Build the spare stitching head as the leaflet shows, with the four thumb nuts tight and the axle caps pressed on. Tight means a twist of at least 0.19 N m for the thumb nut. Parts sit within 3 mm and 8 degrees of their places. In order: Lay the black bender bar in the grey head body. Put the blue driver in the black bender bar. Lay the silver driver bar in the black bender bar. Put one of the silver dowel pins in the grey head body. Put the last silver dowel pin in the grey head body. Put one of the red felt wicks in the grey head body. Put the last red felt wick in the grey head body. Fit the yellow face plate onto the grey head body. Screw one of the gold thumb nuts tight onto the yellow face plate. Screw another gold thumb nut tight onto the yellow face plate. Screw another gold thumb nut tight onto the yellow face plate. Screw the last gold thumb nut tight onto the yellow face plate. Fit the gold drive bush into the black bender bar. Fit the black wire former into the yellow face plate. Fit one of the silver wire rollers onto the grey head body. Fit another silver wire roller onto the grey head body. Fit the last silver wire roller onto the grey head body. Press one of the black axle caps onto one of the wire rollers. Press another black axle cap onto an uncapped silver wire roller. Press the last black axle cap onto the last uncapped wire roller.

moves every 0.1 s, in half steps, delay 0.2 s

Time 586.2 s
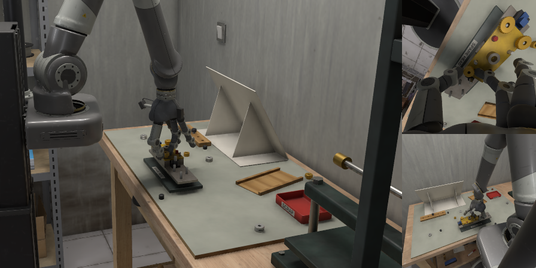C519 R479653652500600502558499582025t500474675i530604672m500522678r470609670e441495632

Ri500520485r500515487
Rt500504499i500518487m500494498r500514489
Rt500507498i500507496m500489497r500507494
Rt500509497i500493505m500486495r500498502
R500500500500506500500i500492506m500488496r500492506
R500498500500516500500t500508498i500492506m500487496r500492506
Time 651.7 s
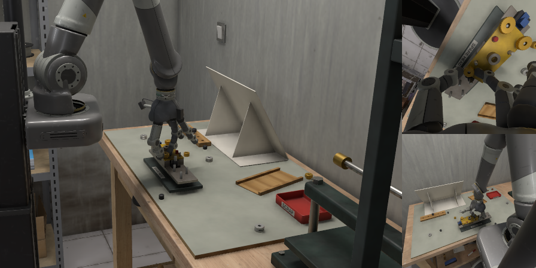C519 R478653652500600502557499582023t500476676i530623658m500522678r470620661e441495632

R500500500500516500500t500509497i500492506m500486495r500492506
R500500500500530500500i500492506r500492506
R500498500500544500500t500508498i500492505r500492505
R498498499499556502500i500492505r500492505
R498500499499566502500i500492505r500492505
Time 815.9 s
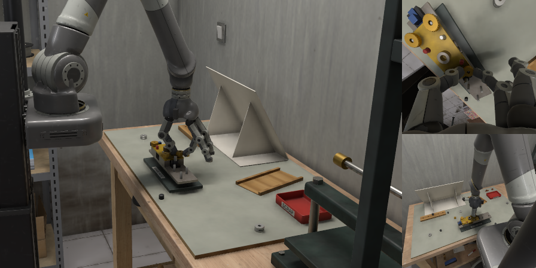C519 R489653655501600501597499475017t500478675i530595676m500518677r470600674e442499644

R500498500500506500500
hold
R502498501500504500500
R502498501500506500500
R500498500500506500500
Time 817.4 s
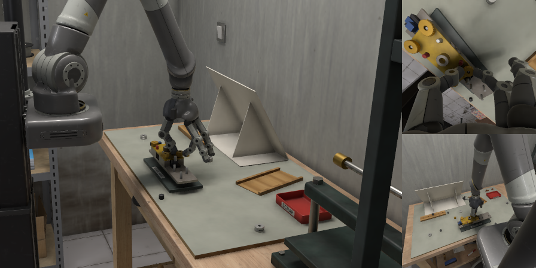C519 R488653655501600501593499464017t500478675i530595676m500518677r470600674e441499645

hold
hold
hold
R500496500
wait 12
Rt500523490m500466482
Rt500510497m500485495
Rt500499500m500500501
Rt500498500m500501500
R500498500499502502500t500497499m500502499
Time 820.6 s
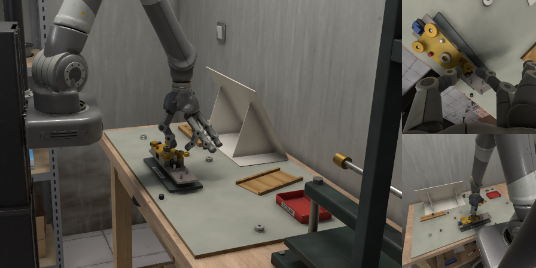C519 R488645655501600501593500463028t500473676i530620660m500525678r470620661e435495641

R508490555500482500500
R507502562499480502500r500503497
R509506563500478500500
R508508565500478500500
R506508563500478500500
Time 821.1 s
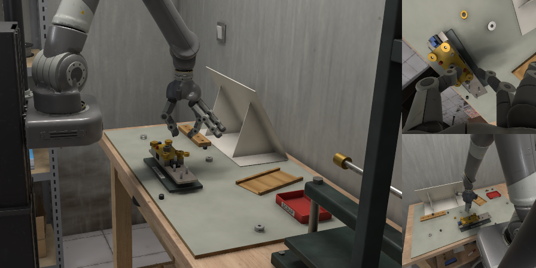C519 R491642670501600501598499480029t500473676i530625657m500525678r470624657e434497646

R506506563500478500500e504518534
R507506562501480498500
R507506562501480498500
R509506560500478500500
R508518557502480501500
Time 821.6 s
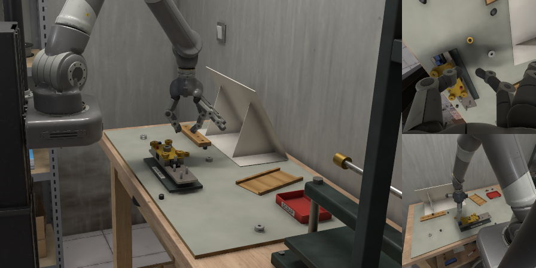C519 R493644687501600501600499498029t500473676i530625657m500525678r470624657e436501653

R508534552503482500500
R504550534501488498500
R503560512
R500558500
R500546497
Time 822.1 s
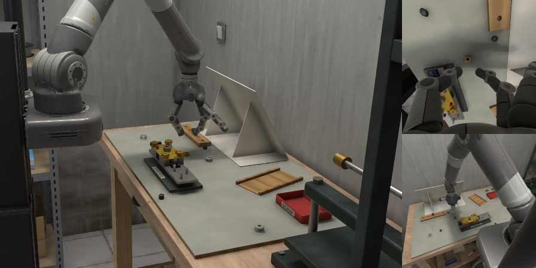C519 R495653700501600501599499514029t500473676i530625657m500525678r470625657e441509663

R500530497
R498518499
R500508500
hold
hold
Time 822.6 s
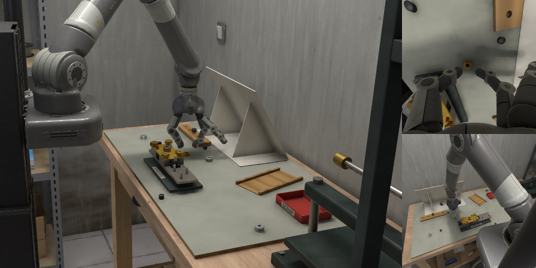C519 R495663700501600501599499514029t500473676i530625657m500525678r470625657e446515667

Rt500498500m500502500
R498504499
R498508499
R497508500
R496508499
R496510499
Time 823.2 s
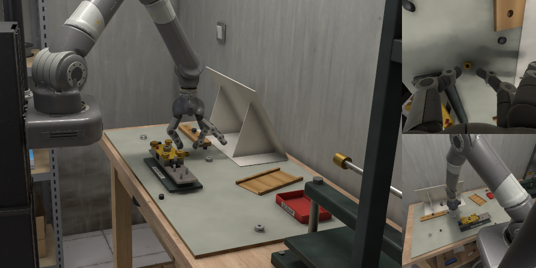C519 R495664700501600501599499514032t500471676i530625657m500527678r470625657e446515668

R497510498
R498510499
R500510500
R500510500
R500510500
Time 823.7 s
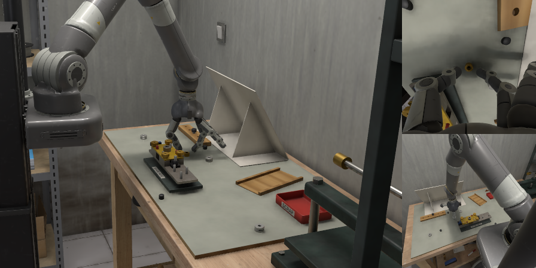C519 R494667699501600501599499514032t500471676i530625657m500527678r470625657e447517669

R500510500
R500510500
hold
R500502500
R500502500
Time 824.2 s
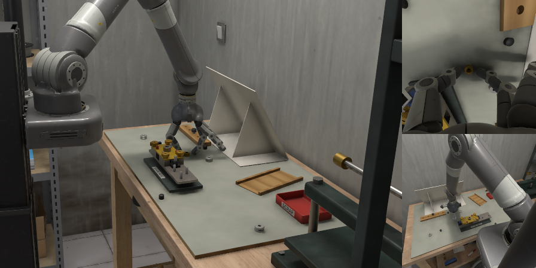C519 R494670700501600501599499514032t500471676i530625657m500527678r470625657e448519670

hold
R501502498
hold
R500500500
R500500500
hold
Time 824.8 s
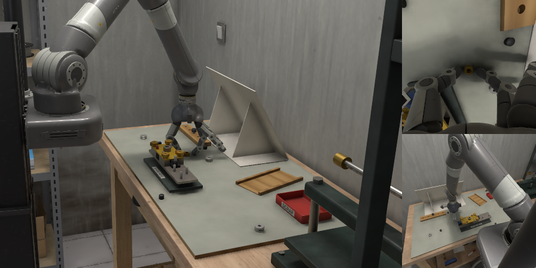C519 R494670699501600501599499514032t500471676i530625657m500527678r470625657e449519670

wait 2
Rt500500501
hold
Rt500508500m500492500
Rt500502499m500497499
Rt500506498i500497502m500493498r500495504
Rt500508498i500493506m500489497r500493506
Rt500508498i500493506r500492506
Ri500492506r500492506
Rt500506499i500492506m500492498r500492506
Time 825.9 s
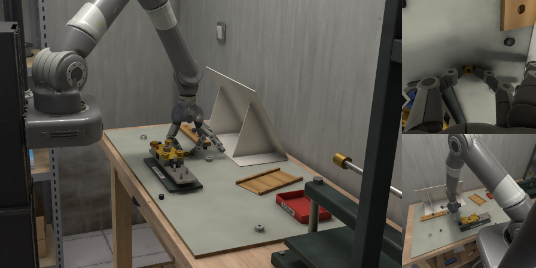C519 R494670699501600501599499514017t500478675i530620661m500518676r470619661e449519670

Ri500492506r500492505
Ri500492505r500492505
Rt500507498i500493505m500491497r500492505
Rr500492505
Ri500496502r500492505
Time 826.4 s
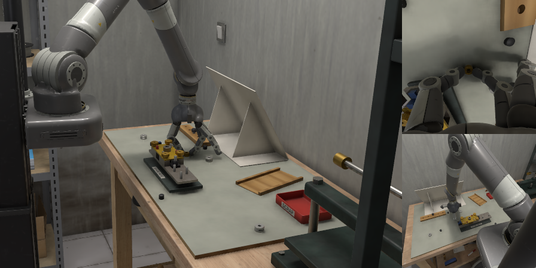C519 R494670699501600501599499514015t500479675i530607670m500518677r470607670e449519670

Ri500501499r500492504
hold
Ri500498501
R500502500
hold
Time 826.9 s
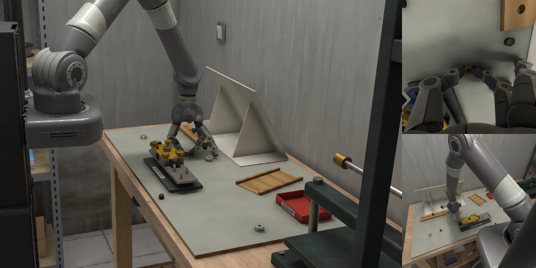C519 R494670699501600501599499514015t500479675i530606671m500518677r470596676e449519670

R500502500
Ri500498501r500499501
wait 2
R500496500i500498501r500499500
R500486500
R500474500
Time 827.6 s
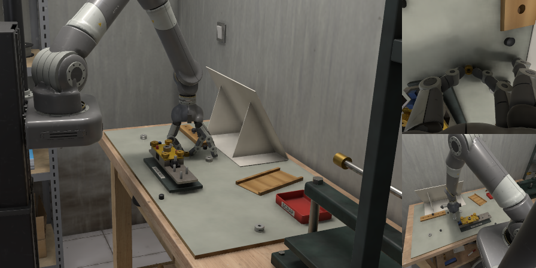C519 R494670699501600501599499514015t500479675i530601674m500518677r470595677e449519670

R498460499i500499500m500495499
R498444499t500503500m500498500r500502499
R498436493500498500500t500503500i500499500m500497500
R500520500500500500500t500496502i500526482m500505503r500530481
Rt500499501i500522485m500501501r500526484
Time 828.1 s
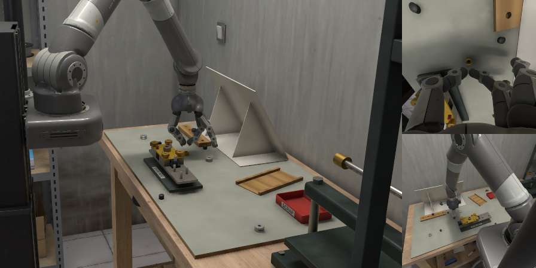C519 R494659699501600502599499514000t500485674i530599675m500509675r470595676e445513666

Rt500503499i500509495m500496499r500510494
Ri500492505m500493497
Ri500492506m500495498r500494505
R500500500t500495502i500510492m500509503r500508494
R499498507r500509493
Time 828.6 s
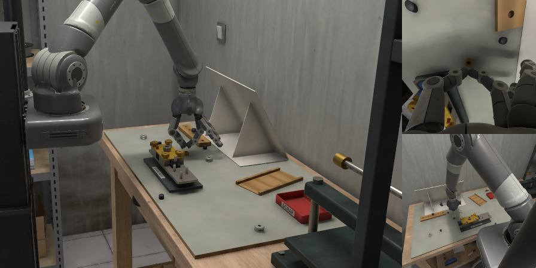C519 R494663699501600502599499514000t500487674i530611668m500507675r470611668e446515667

R497494508
R496492505r500507494
R498494506
hold
hold
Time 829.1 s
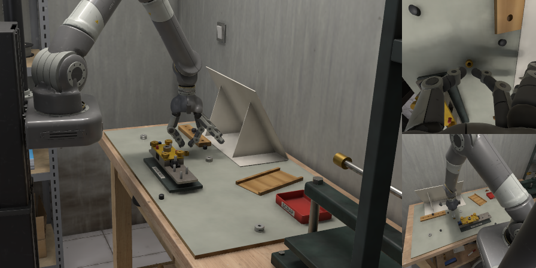C519 R493662701501600502599499514011t500482676i530624657m500516678r470623658e445514667

hold
Rt500497501m500502501
Rt500486504m500517505
Rt500458508m500540507
Rt500443504m500557503
Rt500445498m500547498
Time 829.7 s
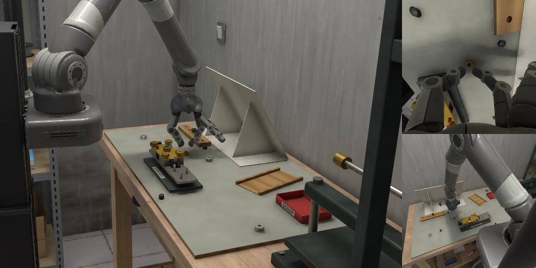C519 R493662701501600502599499514028t500474678i530624657m500526681r470624657e445514667

Rt500462493m500533493
Rt500478493m500520494
Rt500490496
Rt500494497
Rt500503498m500494499
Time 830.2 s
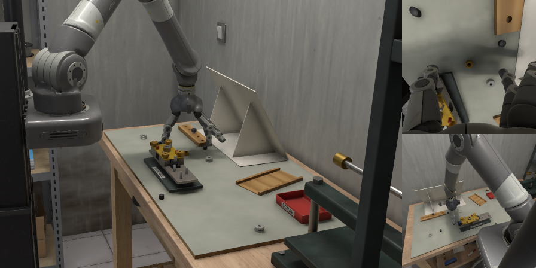C519 R493662701501600502599499514148t500413679i530624657m500585680r470624657e445514667

R500504500t500509499m500488500
R500506500t500511499m500489499
R500506500t500510499m500489499
R500506500t500508500m500489500
Rt500506500m500488500
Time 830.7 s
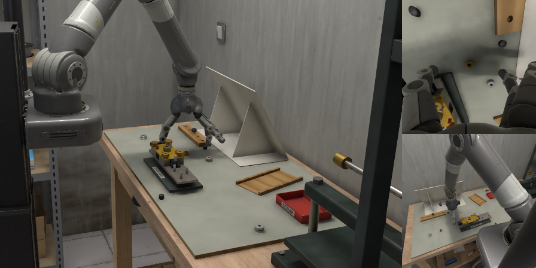C519 R493663701501600501599499514134t500420676i530624657m500577678r470625657e445515668

Rt500506500m500487500
Rt500507500m500488500
Rt500508500m500488500
Rt500508499m500488500
Rt500509499m500488497
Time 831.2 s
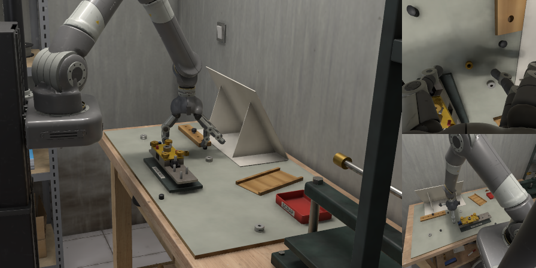C519 R493663701501600502599499514108t500429676i530624657m500560678r470625657e445515668

Rt500509500m500488492
Rt500510500m500487485
Rt500510500m500488485
Rt500510500m500489491
Rt500511494m500491496
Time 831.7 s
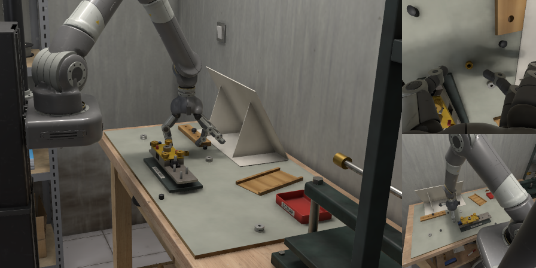C519 R493663701501600502599499514075t500441676i530624657m500539669r470625657e445515668

Rt500512489m500496499
Rt500512485m500497500
Rt500513487m500498500
Rt500510492
Rt500507497
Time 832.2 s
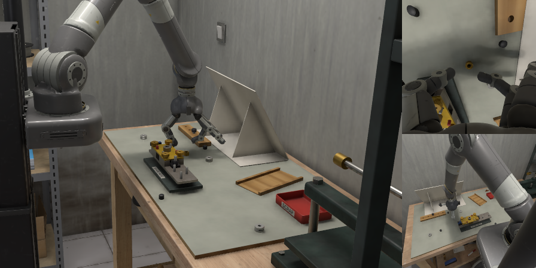C519 R493663701501600502599499514043t500461663i530624657m500527660r470625657e445515668

Rt500502502
Rt500495504i500499501m500496499r500499501
Rt500503500i500500499m500499500r500500499
Rm500501500
Ri500502498r500502498
